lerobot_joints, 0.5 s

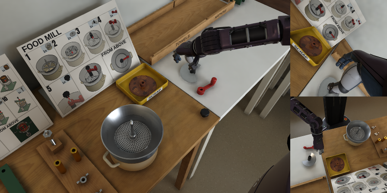R joints 77 73 -98 105 41 -53 55, 499 -372 153, -1 -19 -98, 99 -10 1, 45, tips 13 10 105, 19 68 105, 5 68 105, -9 34 55, -18 32 50. Torso joints 776. Base. Camera 189 223 804, 39 -47 -79, -77 -64 0
{"j1.pos": 77.4, "j2.pos": 73.5, "j3.pos": -98.4, "j4.pos": 105.1, "j5.pos": 41.2, "j6.pos": -52.9, "j7.pos": 55.1, "grip.pos": 56, "thumb_x.pos": 12.7, "thumb_y.pos": 10.1, "thumb_z.pos": 104.6, "index_x.pos": 19.5, "index_y.pos": 68.0, "index_z.pos": 105.0, "middle_x.pos": 5.1, "middle_y.pos": 68.3, "middle_z.pos": 104.8, "ring_x.pos": -8.7, "ring_y.pos": 33.7, "ring_z.pos": 55.5, "little_x.pos": -18.3, "little_y.pos": 32.5, "little_z.pos": 49.7, "t1.pos": 776.5, "forward.pos": 0.0, "left.pos": 0.0, "turn_left.pos": 0.0}

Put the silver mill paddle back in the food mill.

{"j1.pos": 69.1, "j2.pos": 73.5, "j3.pos": -99.2, "j4.pos": 92.7, "j5.pos": 28.0, "j6.pos": -40.9, "j7.pos": 57.9, "grip.pos": 57, "thumb_x.pos": 12.7, "thumb_y.pos": 9.8, "thumb_z.pos": 104.6, "index_x.pos": 19.5, "index_y.pos": 68.2, "index_z.pos": 105.0, "middle_x.pos": 5.1, "middle_y.pos": 68.4, "middle_z.pos": 104.8, "ring_x.pos": -8.8, "ring_y.pos": 33.8, "ring_z.pos": 54.7, "little_x.pos": -17.7, "little_y.pos": 32.3, "little_z.pos": 49.0, "t1.pos": 776.5, "forward.pos": 0.0, "left.pos": 0.0, "turn_left.pos": 0.0}
